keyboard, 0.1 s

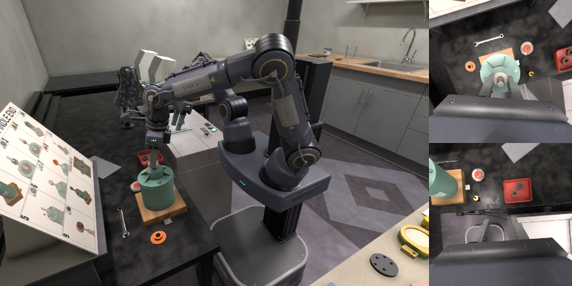R -171 413 889, -33 93 -18, -47 0 88, 48. L -200 406 600, -20 98 -2, -13 0 99, 30. Base. Camera 1366, 0 49 87, 100 0 0

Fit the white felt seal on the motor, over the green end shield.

L> f4 x30
